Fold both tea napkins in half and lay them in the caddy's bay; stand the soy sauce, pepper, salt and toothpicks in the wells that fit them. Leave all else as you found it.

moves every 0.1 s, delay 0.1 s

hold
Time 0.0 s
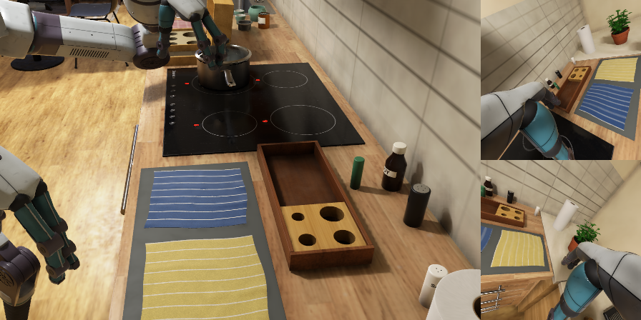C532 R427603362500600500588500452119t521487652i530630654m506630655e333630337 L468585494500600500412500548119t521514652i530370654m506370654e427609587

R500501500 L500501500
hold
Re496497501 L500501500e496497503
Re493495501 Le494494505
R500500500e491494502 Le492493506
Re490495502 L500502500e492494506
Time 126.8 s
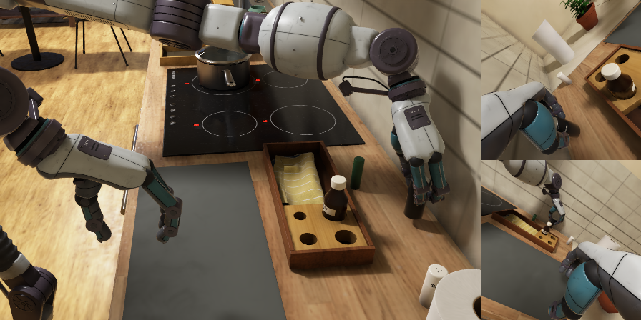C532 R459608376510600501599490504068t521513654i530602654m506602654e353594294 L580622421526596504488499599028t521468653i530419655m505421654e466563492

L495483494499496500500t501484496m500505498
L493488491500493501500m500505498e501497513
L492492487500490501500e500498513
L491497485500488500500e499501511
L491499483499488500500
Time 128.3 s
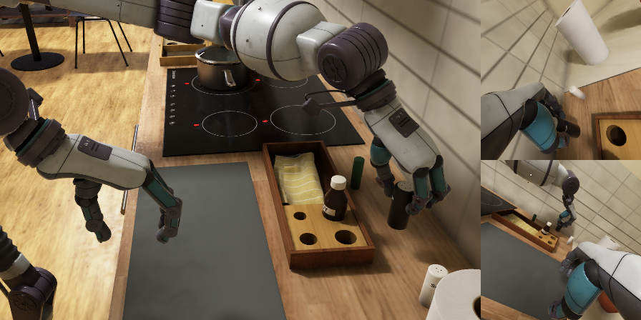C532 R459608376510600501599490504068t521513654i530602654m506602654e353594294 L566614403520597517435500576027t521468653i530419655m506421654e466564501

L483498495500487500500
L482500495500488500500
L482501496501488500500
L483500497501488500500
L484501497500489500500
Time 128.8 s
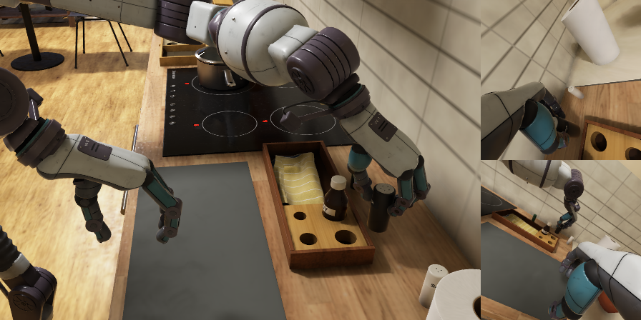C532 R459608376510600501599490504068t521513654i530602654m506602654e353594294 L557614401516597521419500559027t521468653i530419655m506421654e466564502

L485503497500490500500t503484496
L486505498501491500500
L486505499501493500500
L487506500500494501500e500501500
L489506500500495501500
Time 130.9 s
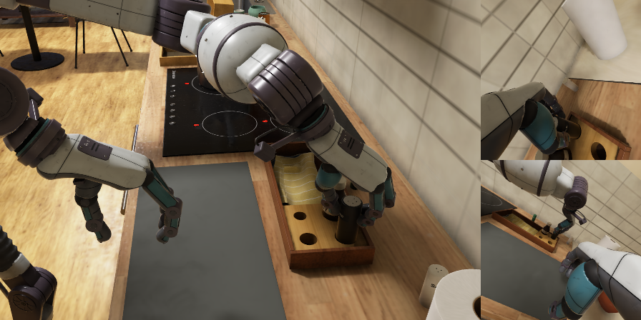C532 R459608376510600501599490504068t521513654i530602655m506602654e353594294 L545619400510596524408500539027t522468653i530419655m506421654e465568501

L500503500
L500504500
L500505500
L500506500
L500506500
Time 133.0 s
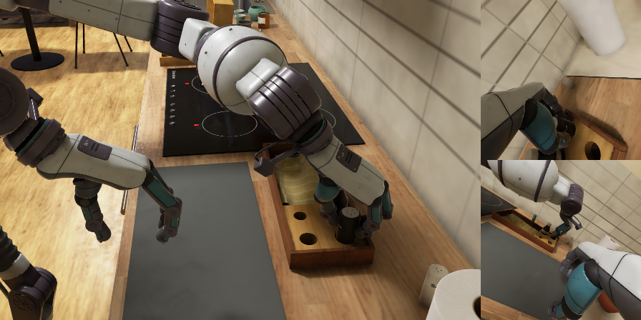C532 R459608376510600501599490504068t521513654i530602654m506602654e353594294 L545626400511596524408500539027t521468653i530419655m506421654e464572501

Lt500496499i500503499m500501499
Lt500501500i500499500m500499500
hold
Lt500501500i500499500m500499500
Li500499500m500499500
Lt500503500i500497500m500497500
Lt500507500i500492500m500491500
Lt500510500i500490500m500488500
Lt500507500
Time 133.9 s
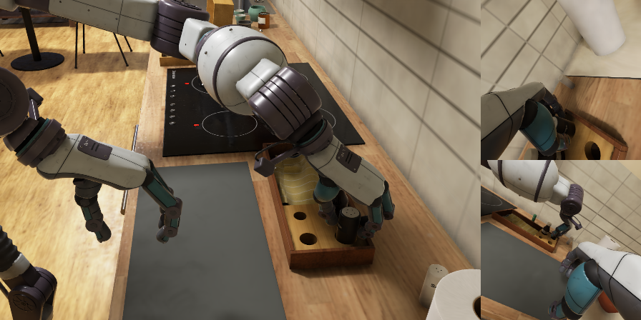C532 R459608376510600501599490504068t521513654i530602654m506602654e353594294 L545626400510596524408500539037t521472653i530414655m505416654e464572501

Lt500502500
hold
hold
Li499500500
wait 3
L499498500
L499495500
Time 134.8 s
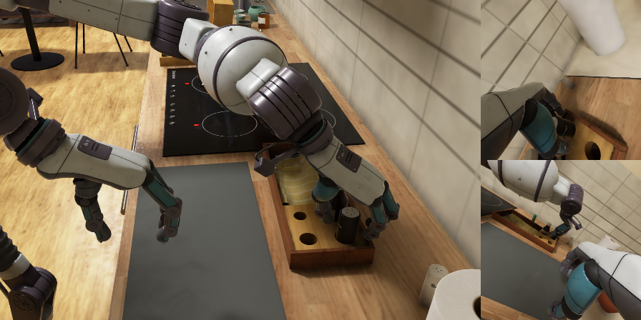C532 R459608376510600501599490504068t521513654i530602654m506602654e353594294 L545626400510596524408500539051t521478653i529406655m505407654e464572501

L500491500
L501489499
L501486499
L500483499
L501481499
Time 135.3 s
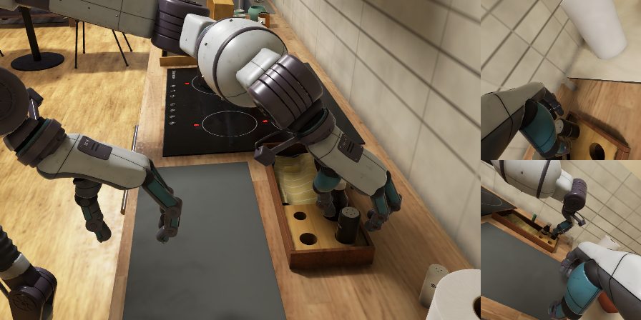C532 R459608376510600501599490504068t521513654i530602655m506602654e353594294 L545620400511596524408500539051t521478653i529407655m505407654e464570501

L503482499500501500500
L503488499
L501496499
hold
hold
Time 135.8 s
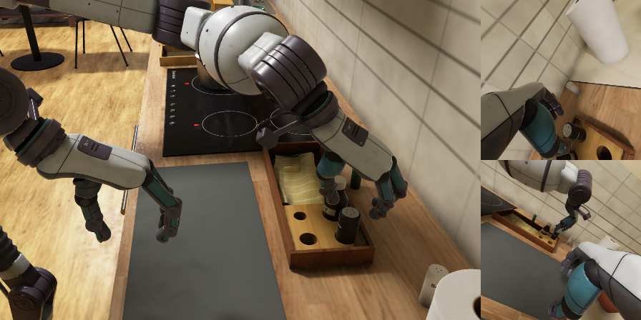C532 R459608376510600501599490504068t521513654i530602655m506602654e353594294 L545614399511596524408500540051t521478653i529407655m505407654e465567501

L505498494500503500500
L511496488500506500500
L516497483500508500500e502491483
L518500481500509500500
L519501480500509500500
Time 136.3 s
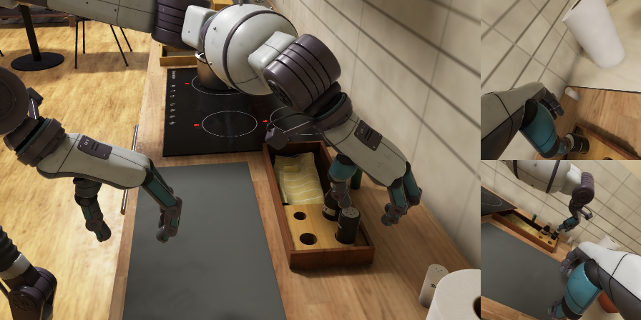C532 R459608376510600501599490504068t521513654i530602655m506602654e353594294 L550613394512596523412500548051t521478653i529407655m505407654e465565496

L518501480499509500500
L519501481499509499500
L519501481499510499500
L519501480500510499500
L519501479500509499500
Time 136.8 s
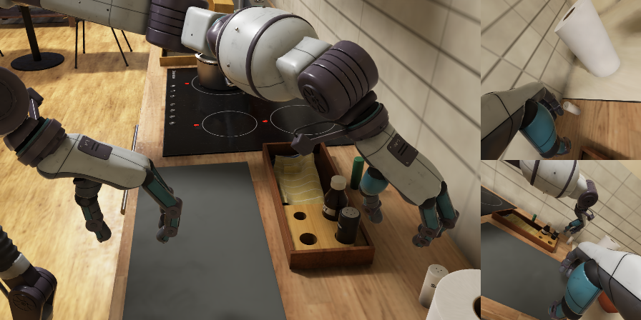C532 R459608376510600501599490504068t521513654i530602655m506602654e353594294 L560614384515597521421499562051t521478653i529407655m505407654e465563483

L518502479499509499500
L517504481499509499500
L516508484500507499500
L513512487500506500500e492490466
L509516490e493492473
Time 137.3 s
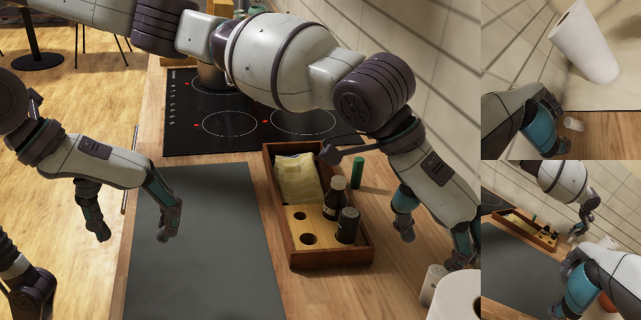C532 R459608376510600501599490504068t521513654i530602654m506602654e353594294 L569616374518597518431499572051t521478653i529407655m505407654e462559465

L507518495e493496480
L504519497e493500484
L503516498e493501486
L502514499500500499500e493503487
L501512498
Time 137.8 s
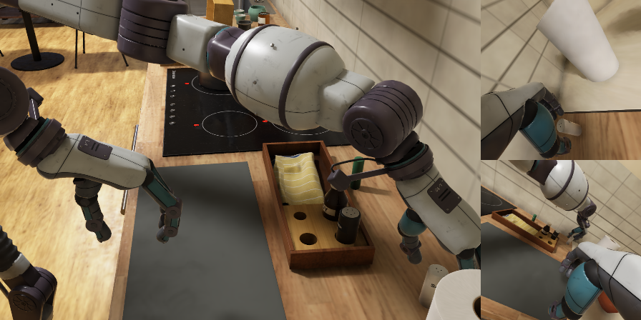C532 R459608376510600501599490504068t521513654i530602655m506602654e353594294 L572625372519597518433499574051t521478653i529407655m505407654e458557453

L501508499
L500506499
L501503500
hold
hold
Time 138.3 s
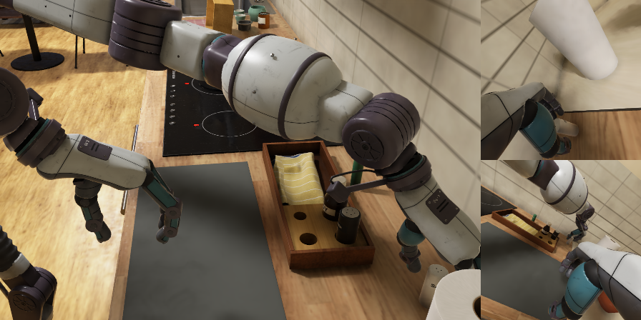C532 R459608376510600501599490504068t521513654i530602654m506602654e353594294 L573628371519597518433500574051t521478653i529407655m505407654e456558448

hold
Lt500496500i500505500m500503500
Lt500495500i500506500m500505500
Lt500495500i500506500
Lt500496500i500507500m500505500
Lt500496500i500507500m500505500
Lt500496500i500507500m500505500
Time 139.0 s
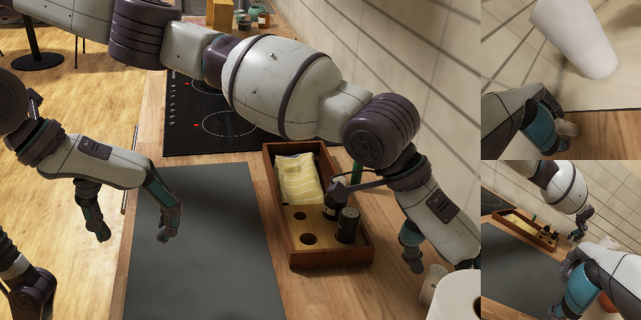C532 R459608376510600501599490504068t521513654i530602654m506602654e353594294 L573628371519596518433500574040t521473653i529414655m505412654e456558448

Lt500496500i500507499m500505500
Lt500496500i500507500m500505500
Lt500496500i500506500m500505500
Lt500501500i501500500m500505500
Lt500501500i500499499m500505500
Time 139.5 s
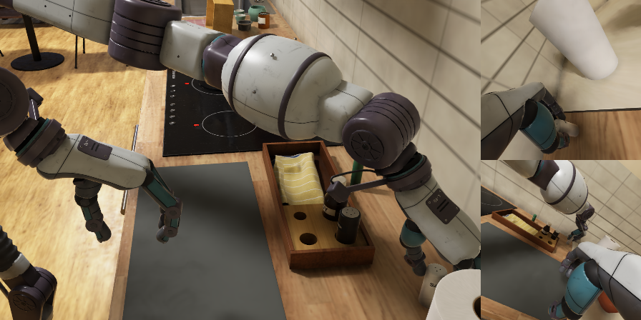C532 R459608376510600501599490504068t521513654i530602655m506602654e353594294 L573628371519596518433500574026t521468653i529423655m506420654e456558448

Lm500505500
Lm500505500
Lm500505500
Lm500505500
Lt500496500m500501500
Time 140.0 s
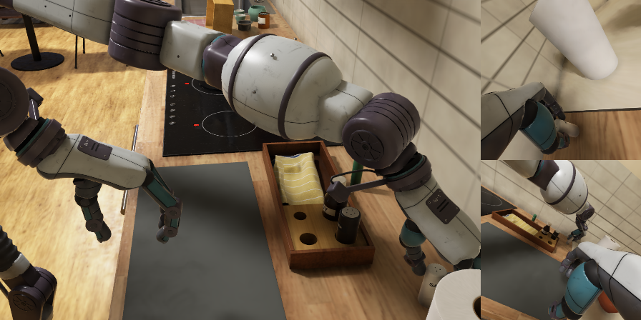C532 R459608376510600501599490504068t521513654i530602654m506602654e353594294 L573628371519596518433500574025t521469653i529422654m506427655e456558448

Lt501491498i500503499m500500499
Lt501490498m500500499
Li500505499m501503498
Lt500492499i500506499m501505498
Lt500491498i500507498
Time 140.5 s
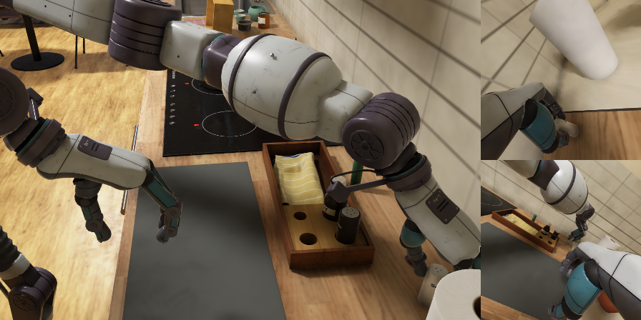C532 R459608376510600501599490504068t521513654i530602654m506602654e353594294 L573628371519596518433500574021t522466653i530422654m505427655e456558448

Lt500490498m500505498
L500499500
L499497500
L499495500
L499492500
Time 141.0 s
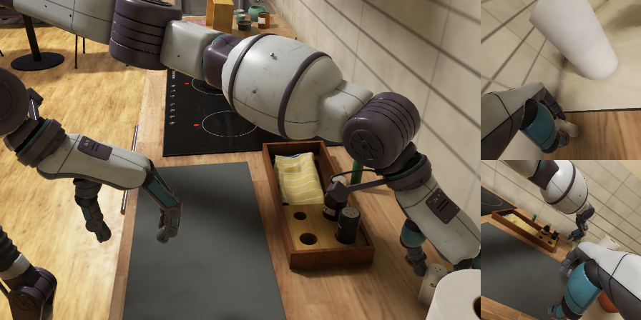C532 R459608376510600501599490504068t521513654i530602655m506602654e353594294 L572628371519596518433500574021t522467653i530423654m506428654e456558449

L497489500
L496486501
L496485503t500488497
L496483502t500487497i500507498m500505498
L494483502t500485497i500508498m500506498
